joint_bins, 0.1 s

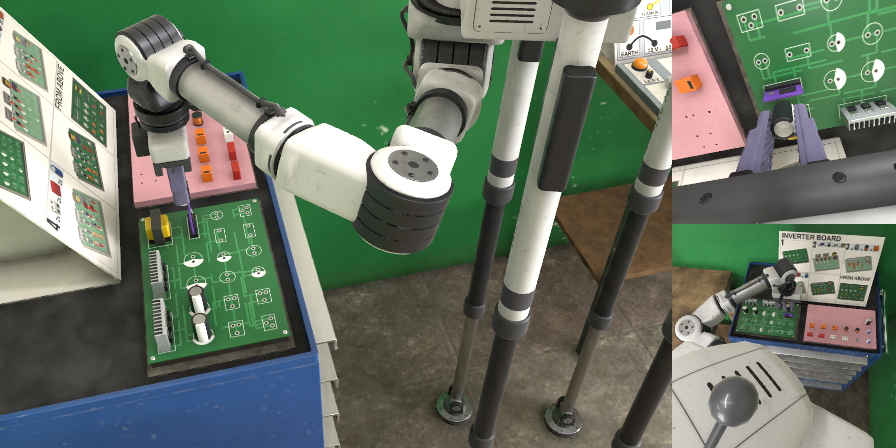R joints -85 97 77 120 -103 -97 -55, 613 168 1054, 1 0 -100, -32 95 0, 21. Torso joints 689. Base. Camera 308 914 1732, 8 -71 -70, -100 -10 -2

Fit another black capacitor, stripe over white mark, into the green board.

123 127 128 126 129 127 135 0 129 128 128 128
